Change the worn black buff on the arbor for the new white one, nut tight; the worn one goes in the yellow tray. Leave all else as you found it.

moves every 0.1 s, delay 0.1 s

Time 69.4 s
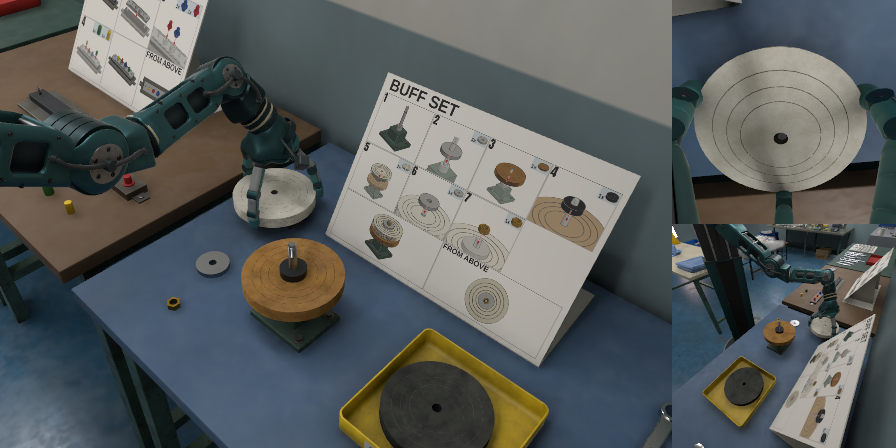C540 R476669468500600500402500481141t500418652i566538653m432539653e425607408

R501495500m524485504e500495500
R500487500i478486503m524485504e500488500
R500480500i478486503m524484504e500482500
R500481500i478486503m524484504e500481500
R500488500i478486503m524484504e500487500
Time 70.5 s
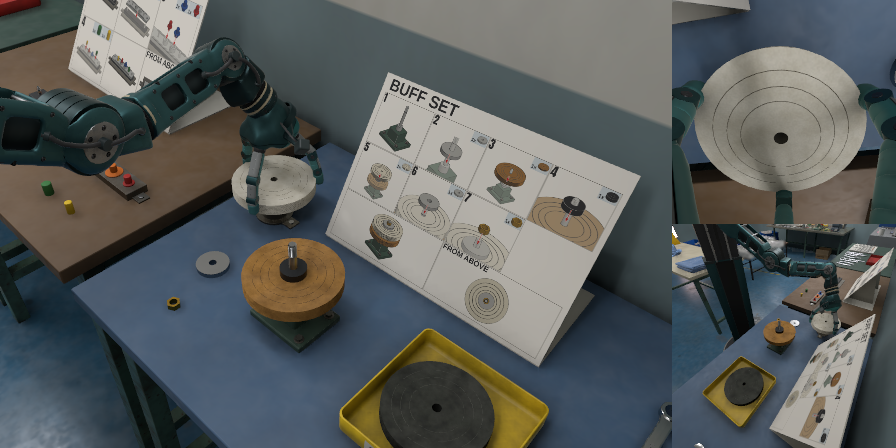C540 R476661468500600500402500481141t500418652i566538653m432539653e425600409

R500487499i479485503m523483504
R500475499i479485503m523483504
R500463499i479485503m523482503
R501454495i479485503m523482503
R502451488500501500500i479485503m523482503
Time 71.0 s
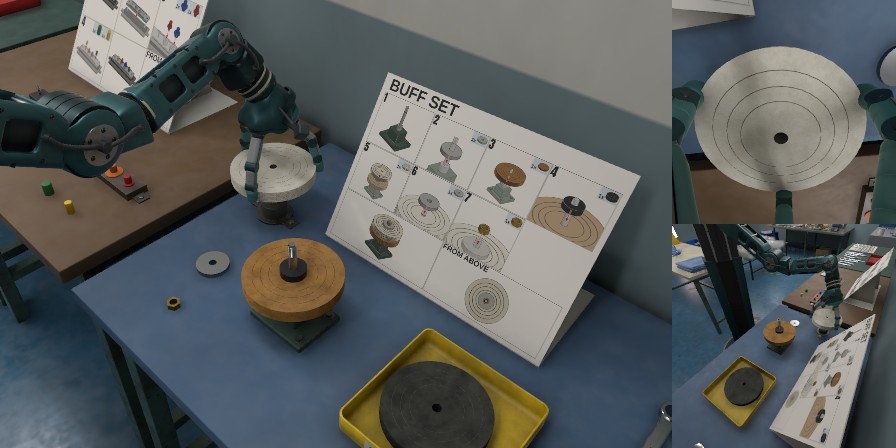C540 R476652468500600500402500481141t500418652i566538653m432539653e425600408

R505458475500502500500i479485503m522482504
R508472460500503501500i479485503m522482504
R511487448499503501500i479485503m522482504
R513496443499504500500i480485503m522481504
R513500442499504500500i480484503m522481504
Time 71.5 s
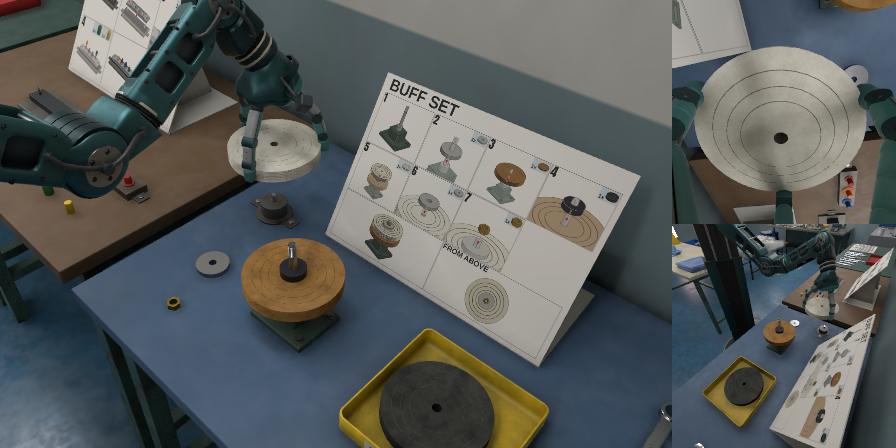C540 R479634453500600501401501485141t500418652i566538653m433539653e427605402

R512500442499504501500t499514504i480484503m522481504
R511500442499504501500i480484503m522481504
R511500442500504500500i480484503m522481504
R511501444500504500500t499515503i480484503m521481503
R510501450499503500500t499515503i480484503m521480503
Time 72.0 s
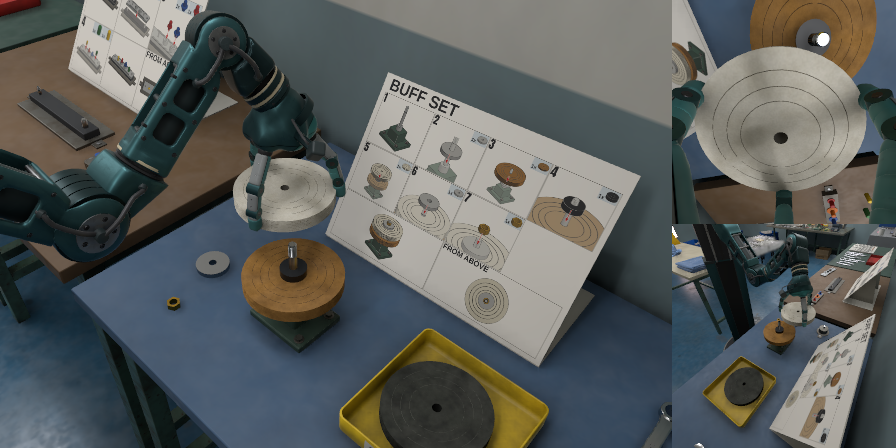C540 R486634424501600501400501492141t500418652i566538653m433539653e430616386

R508503461499502501500i481484503m521480504
R505505474t499515504i481484503m521480504
R503505486t499515504i481484503m521480504
R501503494t499515504i481484503m521480504
Rt499515504i481484503m521480504
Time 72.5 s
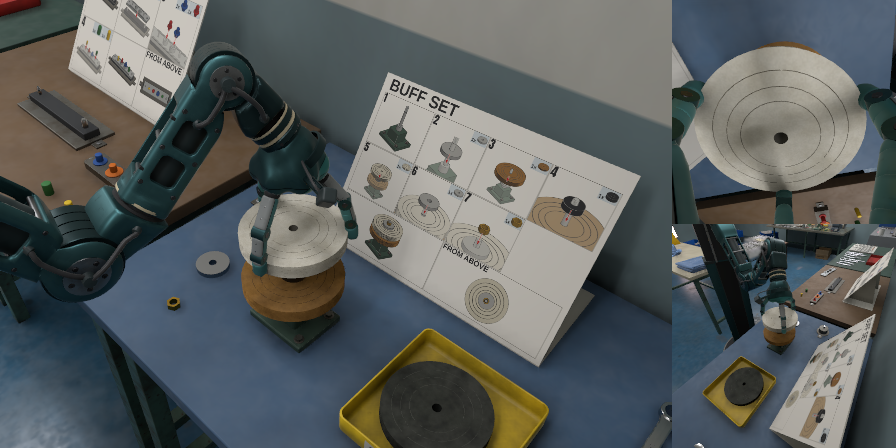C540 R490636406500600500400500495141t500418652i566538653m433539653e430620376

Rt499516504i481484503m521480504
Rt499516504i482484503m521480504
R499500501t499516504i482484503m521480504
R498502501t499516504i482484503m521480504
R497504500t499516504i482484503m521480504
R498505500t499516504i482484503m520479504
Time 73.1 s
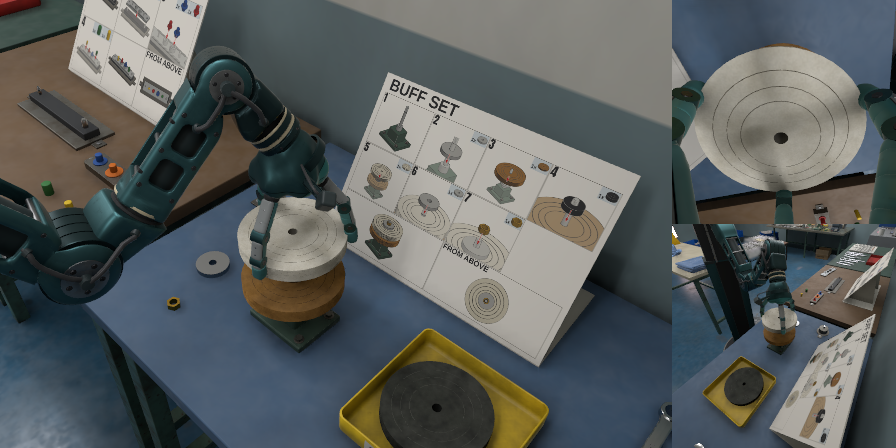C540 R489637406500600500400500495141t500418652i566538653m433539653e430621376

R499505500t499516504i482484503m520479503
R500506501t499517504i483484503m520479503
Rt499517504i483484503m520479503
Rt499517504i483484503m520479503
R500499500500500499500t499517504i483484503m520479503
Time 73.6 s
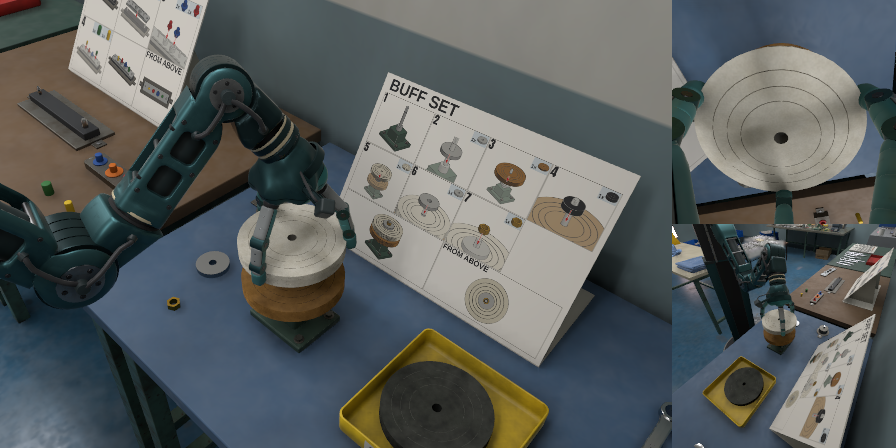C540 R489639406500600500400500495141t500418652i566538653m433539653e429622375

Rt499516504i483484503m520479503
Rt499517504i483484503m520479503
R500500500t499517504i483484503m519479503
R500504500t499517504i484484503m519479503
R499509500t499517504i484484503m519479503
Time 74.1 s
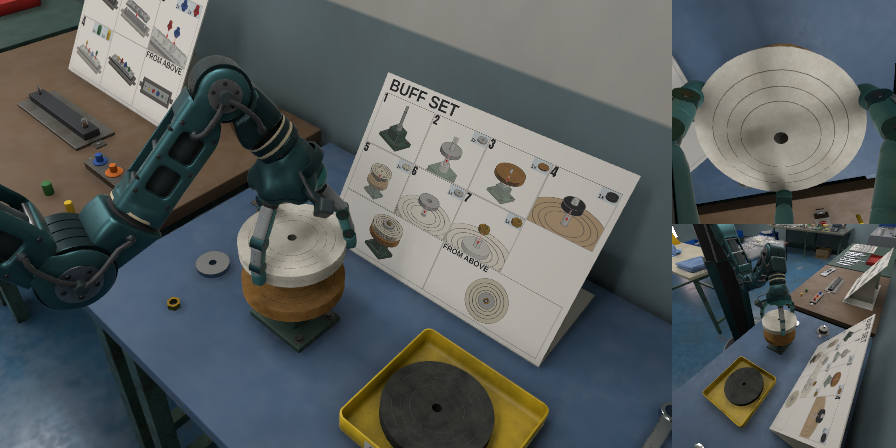C540 R489639406501600500400501495141t500418652i566538653m433539653e428622375

R499512500t499517504i484484503m519479503
R500512500t499517504i484484503m519479503
R500512500t499517504i484484503m519479503
R499515500t499518504i484484503m519479504
R499519501t499518504i484484503m519479504
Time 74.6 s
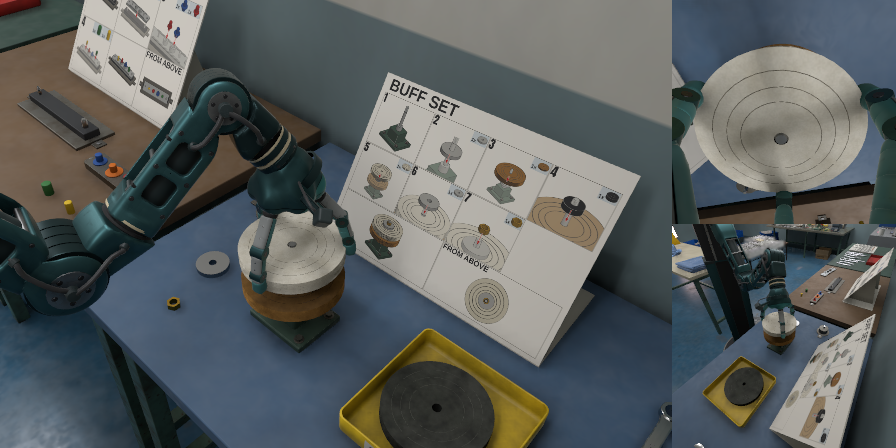C540 R489643406502600501400502495141t500418652i566538653m433539652e427623374

R499522501t500512503i475486504m525485504
R500512501
hold
hold
hold
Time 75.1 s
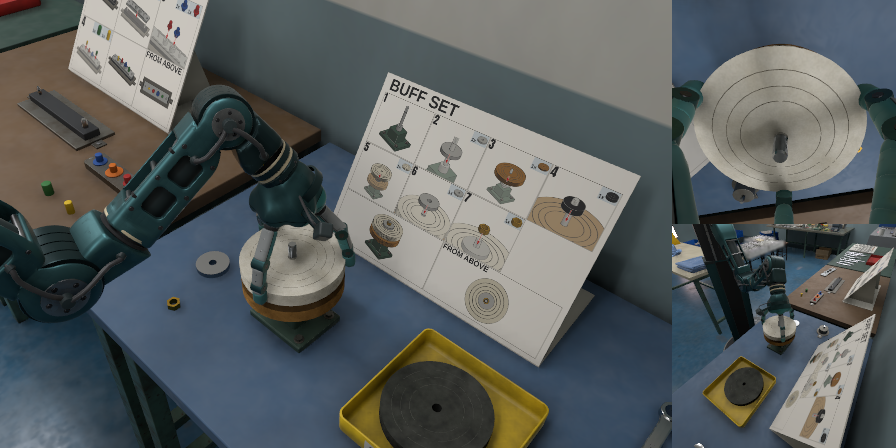C540 R489648406501600500400501495141t500417652i566538653m433539653e425625373

Rt500510503i484490503m517490504
Rt500503501i495497501m505497501
R500499500t500499500i501500500m499500500
R500498500t500498500m499501500
R500492500t500498500i501501500m499501500
R500486500t500498500i501501500m498501500
R500479500t500495498i506504499m494503499
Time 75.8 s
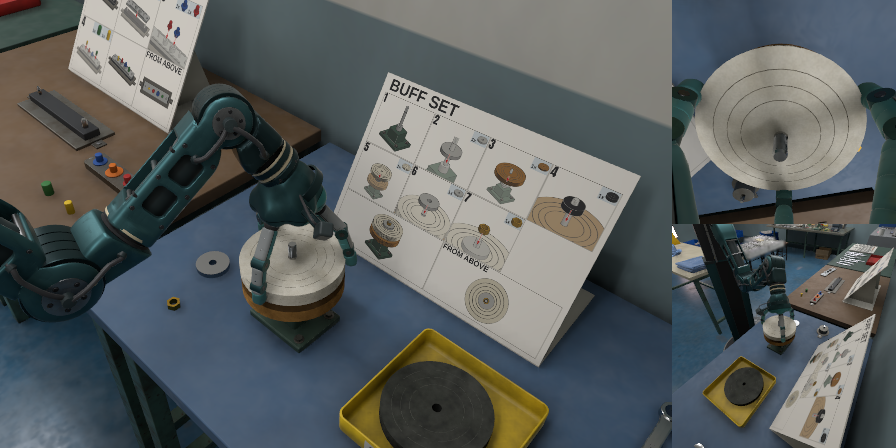C540 R489647406500600500400500495146t500415652i568539653m431540652e425624373

R500476500t500491495i511506496m490506496
R500478500t500494497
R500484500t500497498
R500492500i503502498
R500497500t500501500
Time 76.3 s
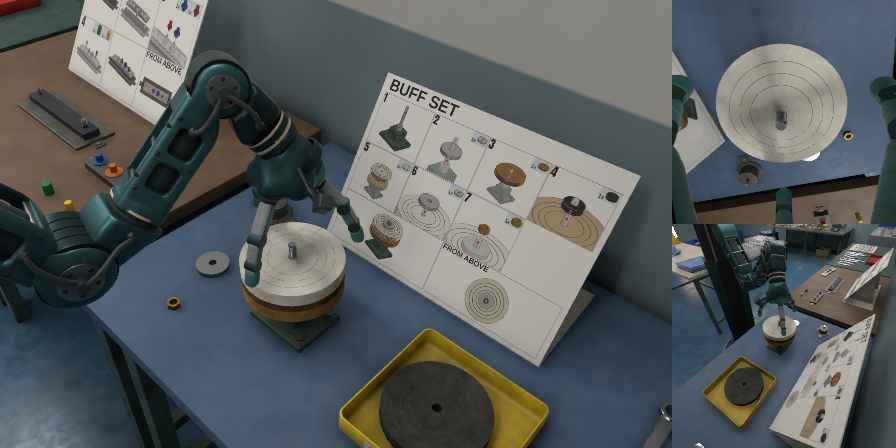C540 R489637406501600500400501495148t500407648i578545649m421545649e429621376

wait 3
Rt500501501i499499501
Rt500504502i497498502m503499502
Rt500506503i494497503m505497503
Rt500507504i494497504m506497504
hold
